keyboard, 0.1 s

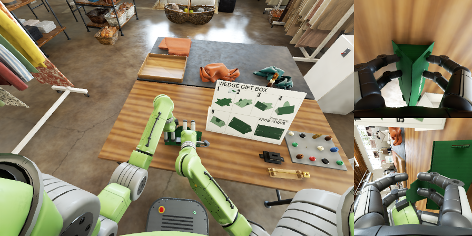R 57 609 378, 6 42 90, -3 91 -42, 16, tips 18 -16 131, 18 16 130, -18 16 130, -18 -16 131. L -28 702 386, 12 99 0, 6 0 100, 48, tips 18 32 131, 18 -32 131, -18 -30 130, -18 28 130. Base. Camera 742, 0 82 58, 100 0 0

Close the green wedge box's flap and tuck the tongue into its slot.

R> r1 w5 x1 L> x15
